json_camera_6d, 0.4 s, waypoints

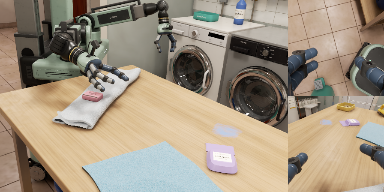R -89 -49 932, 82 52 -25, -41 22 -88, 102, tips 0 -56 145, 12 46 147, -12 80 142. L 128 -268 1669, 9 99 11, -92 12 -37, 60, tips 0 39 145, 12 -38 147, -12 -37 147. Camera 452, 5 -91 -42
{"right": {"position": [-0.089, -0.049, 0.932], "rotation": [0.408, -0.822, -0.397, -0.410, 0.223, -0.884], "gripper": 0.102, "thumb": [0.000, -0.056, 0.145], "index": [0.012, 0.046, 0.147], "middle": [-0.012, 0.080, 0.142]}, "left": {"position": [0.128, -0.268, 1.669], "rotation": [0.383, 0.066, -0.921, -0.919, 0.125, -0.374], "gripper": 0.060, "thumb": [0.000, 0.039, 0.145], "index": [0.012, -0.038, 0.147], "middle": [-0.012, -0.037, 0.147]}}

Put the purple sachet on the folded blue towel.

{"right": {"position": [0.022, -0.020, 0.891], "rotation": [0.336, -0.834, -0.437, -0.515, 0.225, -0.827], "gripper": 0.104, "thumb": [0.000, -0.055, 0.145], "index": [0.012, 0.046, 0.147], "middle": [-0.012, 0.087, 0.140]}, "left": {"position": [0.128, -0.268, 1.669], "rotation": [0.384, 0.066, -0.921, -0.919, 0.124, -0.374], "gripper": 0.060, "thumb": [0.000, 0.039, 0.145], "index": [0.012, -0.038, 0.147], "middle": [-0.012, -0.038, 0.147]}}
